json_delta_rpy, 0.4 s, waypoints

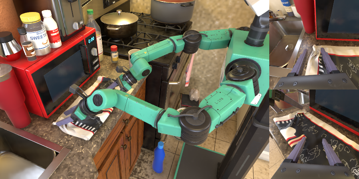R 602 264 17, 61 55 -57, 67 -75 0, 60. L 668 462 53, 79 14 -60, 17 -98 0, 48. Camera 202 842 622, 31 -72 -62, -92 -39 0

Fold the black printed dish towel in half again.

{"right": {"position": {"x": 0.2, "y": 0.2, "z": -0.7}, "rotation": {"roll": -0.1, "pitch": 0.1, "yaw": -0.2}}, "left": {"position": {"x": -2.3, "y": -0.4, "z": 2.8}, "rotation": {"roll": -0.1, "pitch": 1.1, "yaw": -0.1}}}
